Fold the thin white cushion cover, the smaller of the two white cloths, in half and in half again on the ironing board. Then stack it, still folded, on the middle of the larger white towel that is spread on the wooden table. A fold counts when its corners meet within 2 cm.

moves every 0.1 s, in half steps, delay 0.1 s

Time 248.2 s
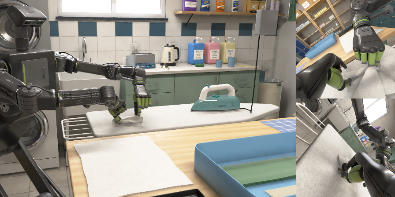C514 R466612585527593526492476597000t514537625i517550625m507545563r490543556l478542551e387572527 L488603591496597476468522592020t515478624i515428625m506457574r490460566l478460559e448570691

L463484534498466498500
L461490535498466498500
L459494535498464498500
L459498533498464498500
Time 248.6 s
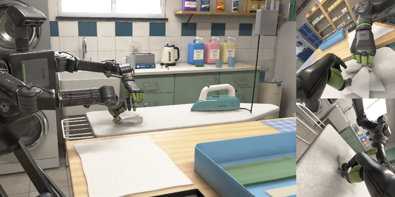C514 R466612585527593526492476597000t514537625i517550625m507545563r490543556l478542551e387572527 L481600599504597474446524581020t515478624i515428625m506457574r490460566l478460559e443567703

L459502531498464498500
L460510529498466498500e488504518
L461516525498466498500
L464524518498468498500
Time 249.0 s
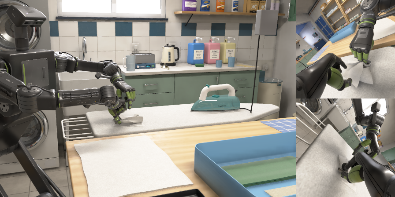C514 R466612585527593526492476597000t514537625i517550625m507545563r490543556l478542551e387573527 L473601606513596475428526564020t515478624i515428625m506457574r490460566l478460559e440568710

L470530508499470496500
L478528500501472496500
L487522493500474498500
L493510495500484500500
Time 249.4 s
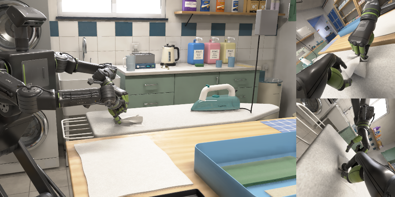C514 R466612585527593526492476597000t514537625i517550625m507545563r490543556l478542551e387573527 L467607609521595478416529545020t515478624i515428625m506457574r490460566l478460559e440574707

hold
hold
hold
L500504498497500493500
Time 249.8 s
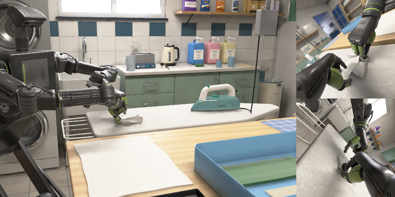C514 R466612585527593526492476597000t514537625i517550625m507545563r490543556l478542551e387573527 L467609608522595479413529539020t515478624i515428625m506457574r490460566l478460559e440576705

L501510494494500487500
L503512493493500484500
L505506493494500487500
L512504492498500491500
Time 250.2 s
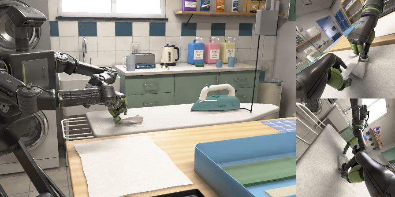C514 R466612585527593526492476597000t514537625i517550625m507545563r490543556l478542551e387573527 L468610607530592476415537538020t515478624i515428625m506457574r490460566l478460559e439579705

L516500491
L518498491
L518496491
L514496492
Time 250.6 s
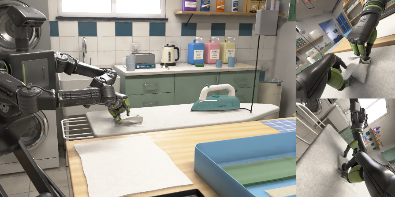C514 R466612585527593526492476597000t514537625i517550625m507545563r490543556l478542551e387573527 L472611606533591475417541537020t515478624i515428625m506457574r490460566l478460559e439580704

L511494494
L507492495
L505492497
L502494498
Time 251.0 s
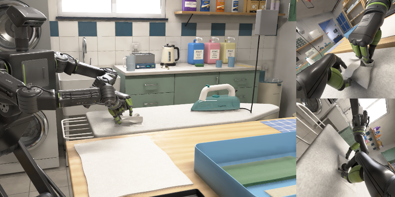C514 R466612585527593526492476597000t514537625i517550625m507545563r490543556l478542551e387573527 L475610604533591475417541537020t515478624i515428625m506457574r490460566l478460559e440579703

hold
hold
hold
L500498498501500506500e505488497
L500500498504500513500t500496500i500504500
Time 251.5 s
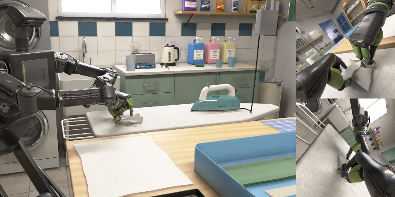C514 R466612585527593526492476597000t514537625i517550625m507545563r490543556l478542551e387573527 L475610604533591475417541537020t515478624i515428625m506457574r490460566l478460559e440579703

L500500498507500516500
L496500499509500516500i500505500
L496500501507500516500t500497500i500505500
L494500501508500514500t500497500i500505500
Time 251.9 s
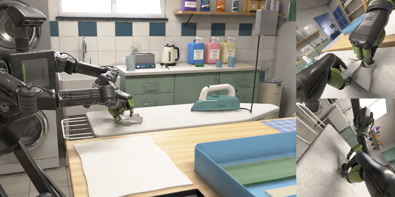C514 R466612585527593526492476597000t514537625i517550625m507545563r490543556l478542551e387572527 L475611604523595479413530539015t515475624i515432625m506457574r490460566l478460559e442576701

L494498501506500509500t499497500i500505500
L494496499503500507500t499497500i500505500
L494496501t499496500i500505500
L494496501t500496500i500505500
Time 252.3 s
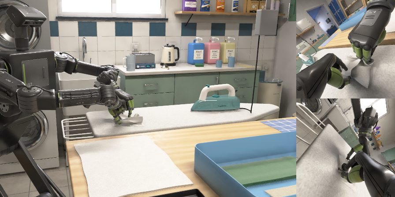C514 R466612585527593526492476597000t514537625i517550625m507545563r490543556l478542551e387572527 L474611605515597482411521540009t515471624i515437625m506457574r490460566l478460559e443575700

L491496502500500498500t500496500i500505500
Lt501496500i501505500
L492498500t500496500i501506500
L494498501t500496500i501506500
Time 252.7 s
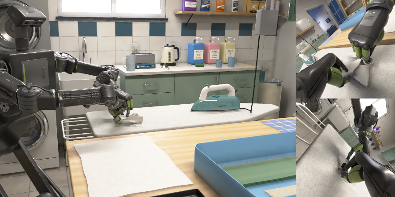C514 R466612585527593526492476597000t514537625i517550625m507545563r490543556l478542551e387572527 L473611605515597482411521540002t515467624i516443626m506457574r490460566l478460559e443575701

L494496501t500496500i501506499
Lt500496500i501506498
Lt500495500i501506498
Lt500494500
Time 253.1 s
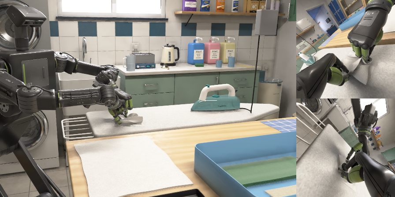C514 R466612585527593526492476597000t514537625i517550625m507545563r490543556l478542551e387572527 L473611605515597482411521540000t515464625i517448626m506457574r490460566l478460559e443575701

Lt500492499i500501500
Lt501492497i501505498
Lt502484494i502514495m500500498r500500497l501500498
Lt503477491i504522491m500500497
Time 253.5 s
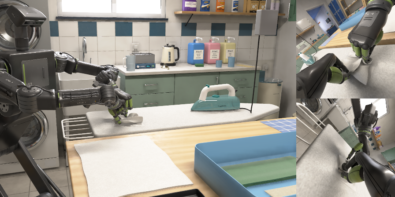C514 R466612585527593526492476597000t514537625i517550625m507545563r490543556l478542551e387572527 L473610605515597482411521540000t514463625i517447626m506457574r490460566l478460559e443575701

Lt503476491i504522490m500500497l501499497
Lm500500497r500500497
Li504521490m500500497l500500498
Lm500500497r500500497l500500498
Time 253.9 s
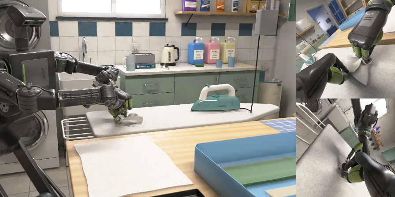C514 R466612585527593526492476597000t514537625i517550625m507545563r490543556l478542551e387572527 L473610605515597482411521540000t514463625i517449626m506456570r490460562l479460556e443575701

Li504522490m500500497r500500497l500500498
L498496500498502498500m500500497l500499498
L500490500498506498500m500500497r500499497l500499498
L505482497498512498500m500500497l500499498
L511476496498518498500r500499498l500499498
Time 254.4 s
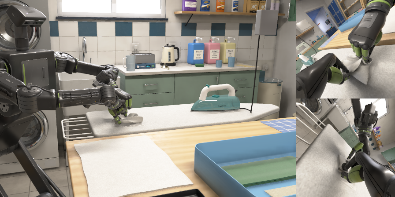C514 R466612585527593526492476597000t514537625i517550625m507545563r490543556l478542551e387572527 L473609605516597481412523542000t514463625i517449626m506456565r490460558l478459553e442575702

L516474493498524498500m500499498r500499498
L522476492498530498500
L529476489498534498500m500499499r500499499
L531480488496536497500r500498499
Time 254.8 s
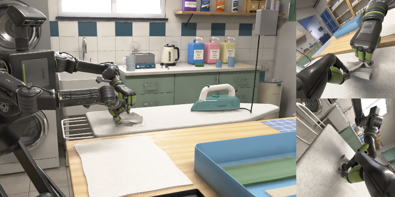C514 R466612585527593526492476597000t514537625i517550625m507545563r490543556l478542551e387572527 L477605604513597478423524559000t514463625i517449626m506455563r490459556l478458551e442571705

L529486487496534497500
L525492488496530497500
L518494491496522497500
L509498496498512498500
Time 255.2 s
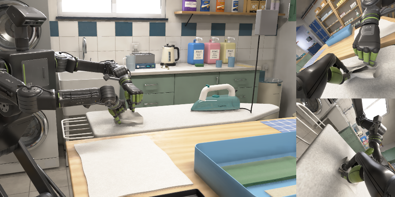C514 R466612585527593526492476597000t514537625i517550625m507545563r490543556l478542551e387572527 L483602601509596473439527575000t514463625i517449626m506455563r490457556l478458551e442568705

L500498498
hold
hold
hold
L487500506502488500500
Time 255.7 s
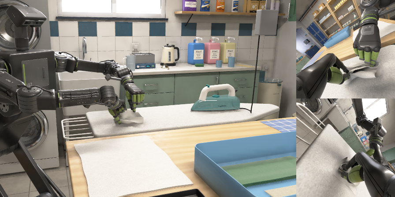C514 R466612585527593526492476597000t514537625i517550625m507545563r490543556l478542551e387572527 L484602600509596472442527577000t514462625i517449626m506455563r490457556l478458551e442568705

L473504511502478502500e496496509
L467506514502472502500e494504511
L465510514502470500500e495514503
L465516512502470500500e499516496
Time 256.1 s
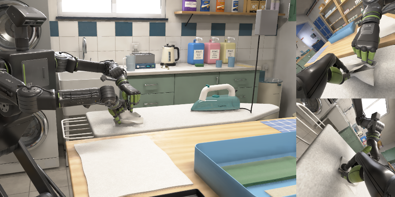C514 R466612585527593526492476597000t514537625i517550625m507545563r490543556l478542551e387572527 L479604603512596475430526566000t514462625i517449626m506455563r490457556l478458551e441568707

L469520510502470502500
L474520509502474502500
L478518508502478500500
L482516509502484498500
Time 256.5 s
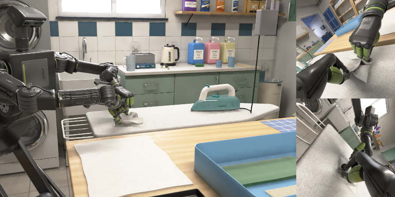C514 R466612585527593526492476597000t514537625i517550625m507545563r490543556l478542551e387573527 L474608606516596478417525550000t514462625i517449626m506455563r490457556l478458551e441572706

L486514508500488500500
L491508504500492500500
hold
hold
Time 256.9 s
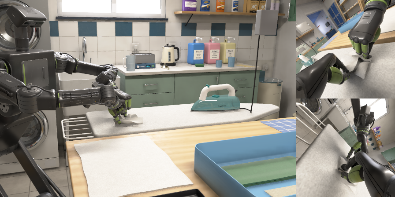C514 R466612585527593526492476597000t514537625i517550625m507545563r490543556l478542551e387573527 L472611607518596480413525543000t514462625i517449626m506455563r490457556l478458551e441574705

hold
L496498499
L494498501t503484494i502513494m500500502r500501502l500501501
L491498502t501499498i499497499m500501506r500501504l501501503
L491498502t501510499i498486500m500503509r500502508l501502507
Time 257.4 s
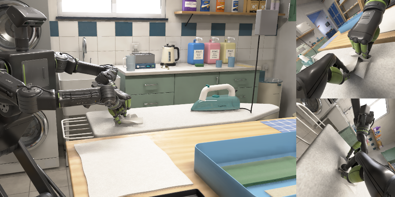C514 R466612585527593526492476597000t514537625i517550625m507545563r490543556l478542551e387573527 L471611607518596480413525543000t514462625i517448626m506455564r490457557l478458551e441575705

L491496502t501513500i498484500m500501508r500501505l501502506
L491494502t501513500i499485500
L491492502t500505500i499494500m500500502r500500502l500501502
L491490502i500499500m500500502l500500502
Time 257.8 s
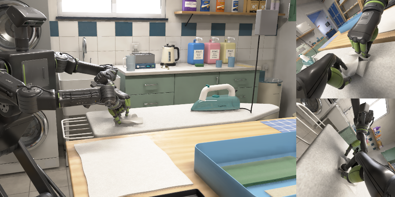C514 R466612585527593526492476597000t514537625i517550625m507545563r490543556l478542551e387573527 L470611608518596480413525543014t515474624i515432625m507457573r490459563l479461558e440574706

L494488501r500500502
L496484499500502500500t500503500i500497500r500500502
L501474496502512502500i500497500r500501501
L508466491502522502500r500501501
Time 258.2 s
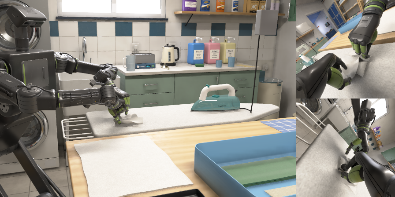C514 R466612585527593526492476597000t514537625i517550625m507545563r490543556l478542551e387573527 L469608608517596480414525545016t515475624i515431625m507457574r490459565l479461560e440574706

L517468485502528502500
L523472478502532502500
L530478473501534504500
L532482470501534504500
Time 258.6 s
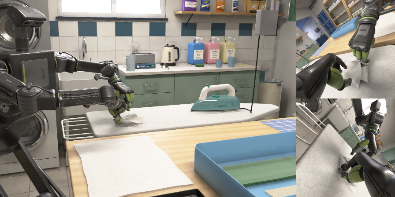C514 R466612585527593526492476597000t514537625i517550625m507545563r490543556l478542551e387573527 L474602605510597478426522563019t515477624i515429625m507457574r490460566l479461560e441569707

L532488470502534502500
L532492470502536502500
L532496470501536504500e517492467
L534498470502536502500e518494459
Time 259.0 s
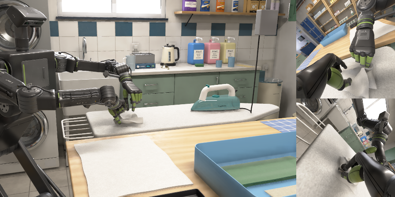C514 R466612585527593526492476597000t514537625i517550625m507545563r490543556l478542551e387573527 L481600598501598478444519581019t515477624i515429625m507457574r490460566l479461560e444567702

L534502470502536502500e520498447
L532504470502534502500e517508444
L530508471502534502500
L527512475502532502500
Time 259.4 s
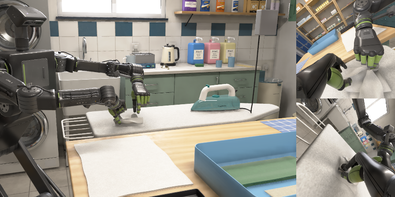C514 R466612585527593526492476597000t514537625i517550625m507545563r490543556l478542551e387572527 L489601592493598480466516593019t515477624i515429625m507457574r490460566l479461560e448566691

L520512481502530502500
L510510488502526502500
L503504494500516500500
hold
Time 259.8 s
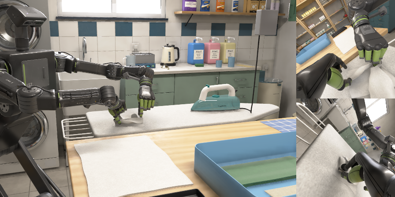C514 R466612585527593526492476597000t514537625i517550625m507545563r490543556l478542551e387572527 L492604588487598483486515598019t515477624i515429625m507457574r490460566l479461560e450569679

L498498500
hold
R498496500
R500484502
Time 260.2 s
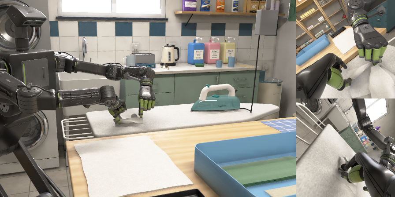C514 R466612585527593526492476597000t514537625i517550625m507545563r490543556l478542551e387572527 L493604588487598483487515598019t515477624i515429625m507457574r490460566l479461560e451569678

R501472506
R500464508
R499460506496500499500
R499458506494500499500e508468502
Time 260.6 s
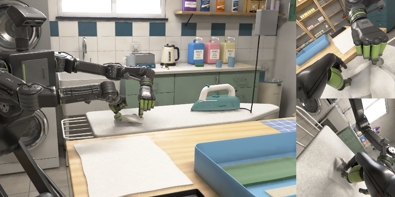C514 R467606586527593525492476597000t514537625i517550625m507545563r490543556l478542551e388570527 L493604588487598483487515598019t515477624i515429625m507457574r490460566l479461560e451569678

R499464506494500499500
R497476504
hold
Rt503524491
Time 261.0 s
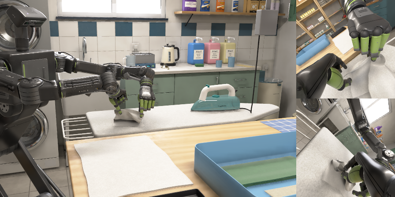C514 R467601587528594522492480598000t514537625i517550625m507545563r490543556l478542551e389565527 L493604588487598483487515598019t515477624i515429625m507457574r490460566l479461560e451569678

hold
hold
hold
hold
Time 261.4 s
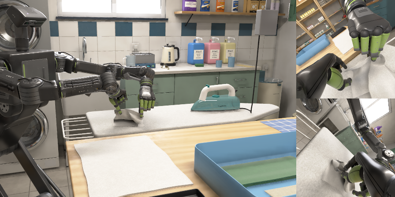C514 R467601587528593522492480598000t514538625i517551625m507545563r490543556l478542551e389565527 L493604588487598483487515598019t515477624i515429625m507457574r490460566l479461560e451569678

hold
hold
hold
hold
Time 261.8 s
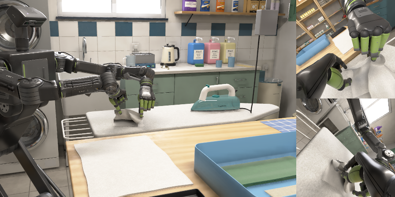C514 R467601587528593522492480598000t514538625i517551625m507545563r490543556l478542551e389565527 L493604588487598483487515598019t515477624i515429625m507457574r490460566l479461560e451569678

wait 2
L496502499498504508500
L496506499495508515500t500495500i500505500
L498508498495510517500
L498506500495508515500i500505500
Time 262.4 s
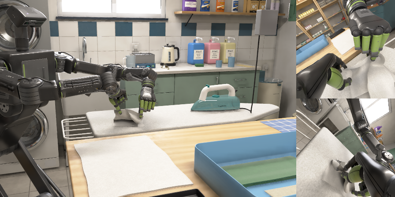C514 R467601587528593522492480598000t514538625i517551625m507545563r490543556l478542551e389565527 L492605588479596482489517598016t515475624i515431626m507457574r490460566l479461560e451570675

L496502499498504510500t500496500i500505500
L496500497499502506500t500497500i500505500
L497496495t500497500i500505500
L497496493t500497500i500506500
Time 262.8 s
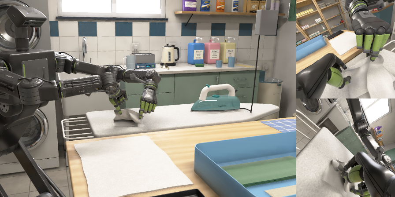C514 R467601587528593522492480598000t514538625i517551625m507545563r490543556l478542551e389565527 L492606588472594480492518598008t515470624i515437626m507457574r490460566l479461560e451571671

L498496491t500497500i501505500
L498496491t500496500i501506500
L497496493t500496500i501506500
L497496493t500496500i501506500
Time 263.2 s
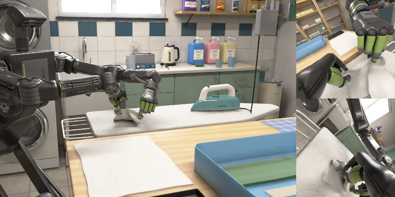C514 R467601587528593522492480598000t514538625i517551625m507545563r490543556l478542551e389565527 L492606586472594480492518598001t515467624i516444626m507457574r490460566l479461560e451571669

L497496493t500496500i501506499
L497496493t500496500i501506498
Lt500496500i501505498
Lt500495500i500504499
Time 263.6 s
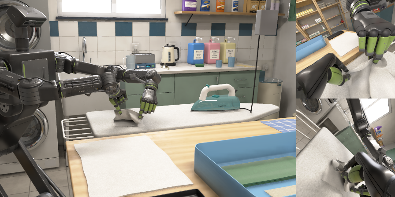C514 R467601587528593522492480598000t514538625i517551625m507545563r490543556l478542551e389565527 L492606585472594480492518598000t515464625i517449625m507457574r490460566l479461560e451571668

Lt500494500
Lt500493500
Li500502499
Lt502488496i502510497m500500499r500500499l500500499
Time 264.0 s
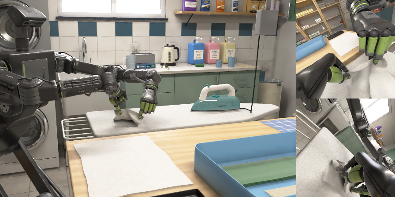C514 R467601587528593522492480598000t514538625i517551625m507545563r490543556l478542551e389565527 L492606585472594480492518598000t514462626i516448626m507457574r490460566l479461560e451571668

Lt502480492i503518493m500500497r500500497l501500497
Lt503474489i504523489
Li503522490m500500497r500500497
Lm500500497r500500497l501500498
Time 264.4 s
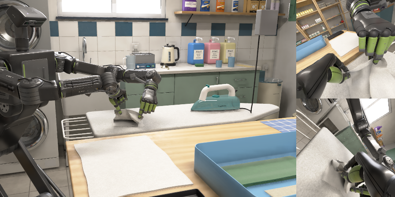C514 R467601587528593522492480598000t514538625i517551625m507545563r490543556l478542551e389565527 L492606585472594480492518598000t514460625i518449626m507457572r490460563l479461557e451571668

Lt503477491m500500497l500500498
Lm500500497r500500497l500500498
Lm500500497r500500497l500500498
Lm500500497l500499498
Lm500500497r500499498l500499498
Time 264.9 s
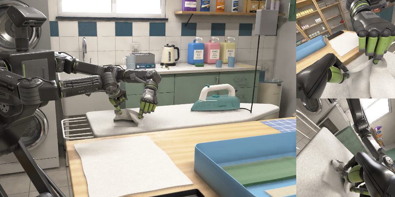C514 R467601587528593522492480598000t514538625i517551625m507545563r490543556l478542551e389565527 L492606585472594480492518598000t513460625i517449625m507457568r491460560l479461554e451571668

Lm500500497l500499498
Lm500499498r499499498
Lm500499498l500499499
Lr499499499l500499499
Lm500499499r500498499
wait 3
